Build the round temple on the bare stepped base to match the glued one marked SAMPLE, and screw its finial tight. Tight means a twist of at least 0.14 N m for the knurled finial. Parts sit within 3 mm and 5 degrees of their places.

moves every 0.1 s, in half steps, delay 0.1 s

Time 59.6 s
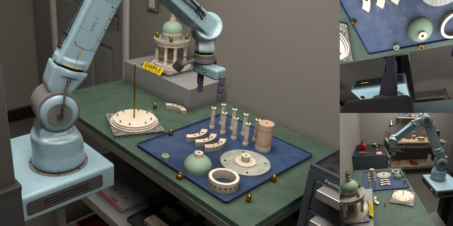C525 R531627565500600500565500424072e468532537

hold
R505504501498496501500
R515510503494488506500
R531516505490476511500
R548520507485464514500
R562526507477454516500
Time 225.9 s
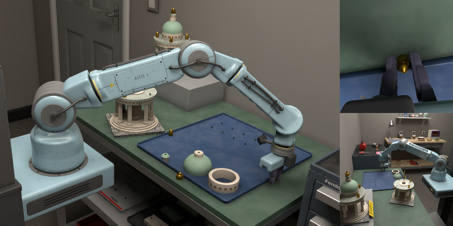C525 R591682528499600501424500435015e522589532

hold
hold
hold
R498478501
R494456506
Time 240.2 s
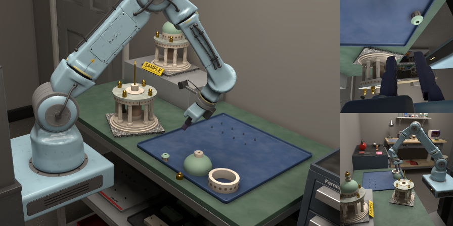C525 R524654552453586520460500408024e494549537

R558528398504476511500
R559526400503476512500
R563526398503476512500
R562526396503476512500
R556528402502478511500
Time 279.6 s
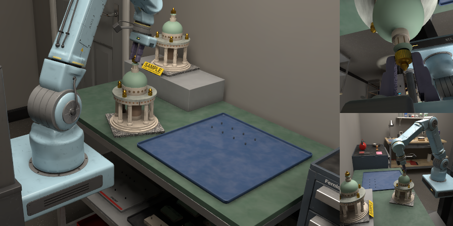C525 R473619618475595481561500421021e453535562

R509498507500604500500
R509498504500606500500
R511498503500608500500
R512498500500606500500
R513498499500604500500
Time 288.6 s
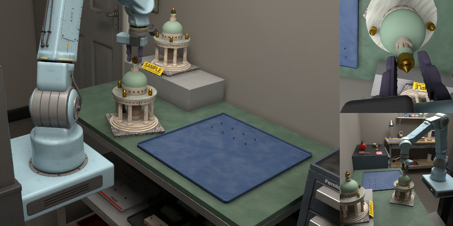C525 R479621616500600501400500506029e435530559

R498500513500394500500
R495500512500392500500
R494502510500392500500
R492500510500392500500
R489500509500390500500
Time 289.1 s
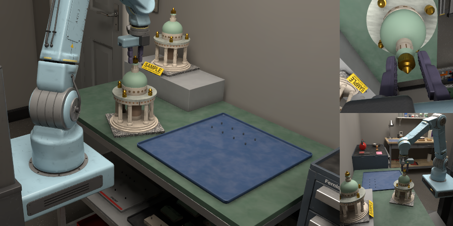C525 R478621619499600501435500424029e440531558

R490500506499392498500
R488500503499392498500
R487500501500392500500
R487500498500392500500
R488500495500390500500
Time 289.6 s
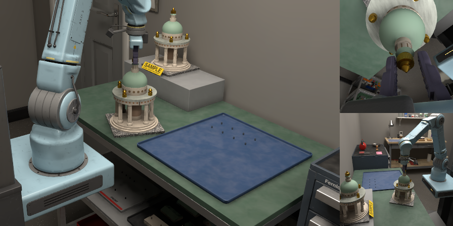C525 R475621620499600500529500404029e443530556

R489498493500390500500
R490498492500394500500
R492500491500392500500
R496500489500394500500
R498500489500394500500
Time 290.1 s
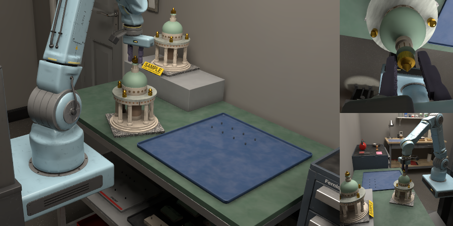C525 R472621618500600499597500475029e446529552

R500498488500398500500
R502498487500396500500
R506498487500398500500
R508500490500396500500
R509500492500398500500
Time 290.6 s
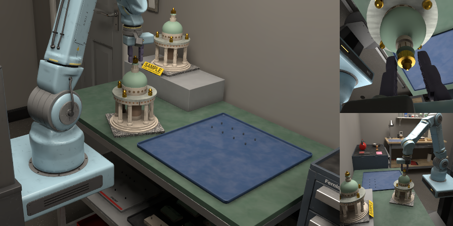C525 R473620614500600499575500566029e449529549

R509498492500398500500
R511498496500398500503
R512500500500398500500
R513502502500406500500
R507500500500446500495
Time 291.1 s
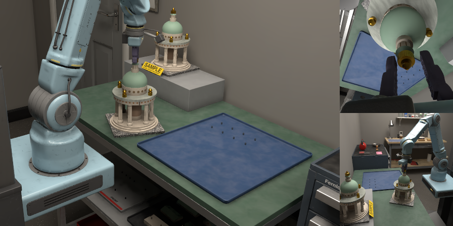C525 R476620614501600500491500600032e453529546

R503500501500482500500
hold
hold
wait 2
R497500502500500500489
R496500505500508500500
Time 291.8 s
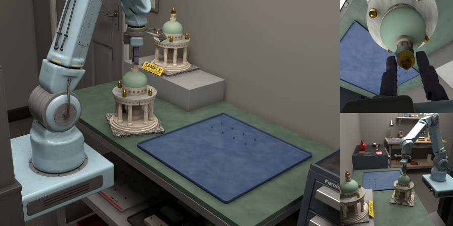C525 R476620614501600500483500599027e454529546

R493500504500544500500
R492500502501582502500
R490502503500602500500
R491502505500606500491
R492502507500604500500
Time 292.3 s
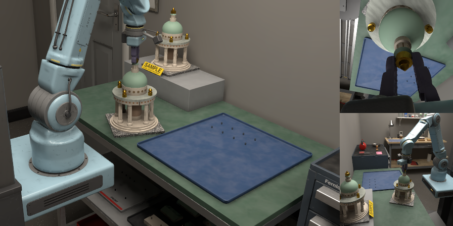C525 R474620615501600499544500590021e450529548

R492500507500602500500
R495500508500604500500
R495500508500604500500
R496502509500604500500
R498502508500604500500
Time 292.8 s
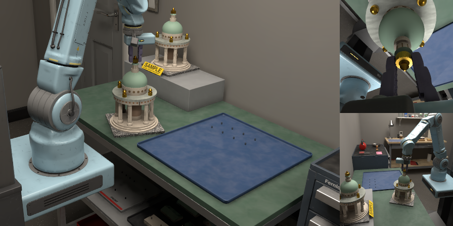C525 R473620616500600499599500515021e447529551

R499502510500606500500
R501502509500604500500
R503502510500606500500
R505502509500608500500
R507502508500610500500
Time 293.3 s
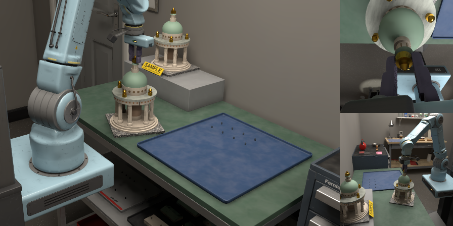C525 R474620619500600500566500425021e444530554

R508502505500608500500
R508502502500610500500
R507502500500608500500
R508502498500608500500
R508502498501606502500
